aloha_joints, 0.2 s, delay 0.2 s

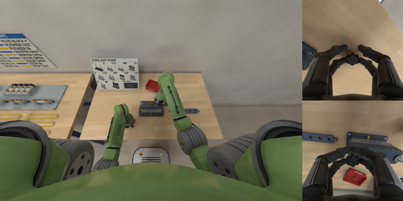R joints -17 -25 83 49 51 -136 -30, 455 -81 191, -1 0 -100, -14 99 0, 0, tips 18 -10 142, 18 5 141, -18 23 146, -18 -23 146. L joints -3 -34 42 86 142 115 96, 351 181 33, 0 0 -100, -65 76 0, 22, tips 19 19 146, 18 -19 146, -18 -22 147, -18 22 147. Torso joints 836. Base. Head 0 60. Camera 99 0 846, 50 0 -87, 0 -100 0
[-0.060, -0.598, 0.736, 1.494, 2.482, 2.000, 1.671, 0.17, 0.019, 0.019, 0.146, 0.018, -0.019, 0.146, -0.018, -0.022, 0.147, -0.018, 0.022, 0.147, -0.303, -0.437, 1.445, 0.851, 0.888, -2.370, -0.517, 0.00, 0.018, -0.010, 0.142, 0.018, 0.005, 0.141, -0.018, 0.023, 0.146, -0.018, -0.023, 0.146, 0.836, 0.000, 0.000, 0.000, -0.001, 1.046]

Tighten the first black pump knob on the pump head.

[-0.060, -0.610, 0.756, 1.505, 2.467, 2.028, 1.656, 0.17, 0.019, 0.019, 0.147, 0.018, -0.019, 0.147, -0.018, 0.016, 0.127, -0.018, -0.015, 0.127, -0.326, -0.445, 1.513, 0.783, 0.869, -2.345, 0.029, 0.02, 0.019, -0.012, 0.143, 0.018, 0.007, 0.141, -0.018, 0.005, 0.140, -0.018, -0.005, 0.140, 0.829, 0.000, 0.000, -0.001, 0.000, 1.044]
